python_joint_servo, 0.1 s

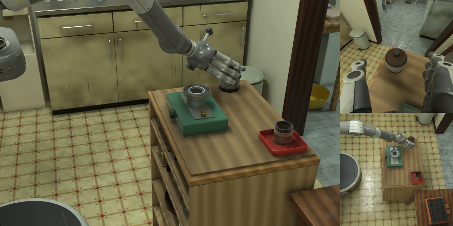R joints 30 63 29 89 -6 -20 71, 870 -68 119, 81 12 -58, 15 -99 0, 152, tips 0 -92 176, 30 91 178, 0 91 178, -30 90 178. Torso joints 833. Camera 64 -1343 803, 36 78 -51, 91 -42 0
arm.servo_j([0.526, 1.096, 0.501, 1.557, -0.108, -0.350, 1.244])
arm.gripper.move(0.152)
arm.move_thumb(0.000, -0.092, 0.176)
arm.move_index(0.030, 0.091, 0.178)
arm.move_middle(0.000, 0.091, 0.178)
arm.move_ring(-0.030, 0.090, 0.178)
torso.move(0.833)

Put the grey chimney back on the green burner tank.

arm.servo_j([0.510, 1.134, 0.497, 1.508, -0.114, -0.338, 1.239])
arm.gripper.move(0.139)
arm.move_thumb(0.000, -0.080, 0.176)
arm.move_index(0.030, 0.079, 0.178)
arm.move_middle(0.000, 0.079, 0.178)
arm.move_ring(-0.030, 0.078, 0.178)
